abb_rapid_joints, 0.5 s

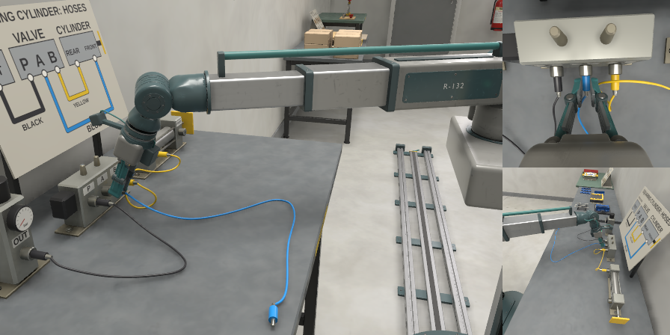R joints -26 90 150 165 -12 -67 28, 845 336 67, 43 0 -90, 0 -100 0, 13. Torso joints 639. Camera 346 1111 490, 24 -89 -39, -96 -26 0
MoveAbsJ [-25.8,89.6,149.7,164.7,-11.9,-66.9,28.4], vmax, fine, tool0;
g_MoveTo 12.5;
Set_torso [638.8];

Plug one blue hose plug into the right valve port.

MoveAbsJ [-25.8,89.6,148.8,163.8,-11.8,-66.9,28.4], vmax, fine, tool0;
g_MoveTo 27.7;
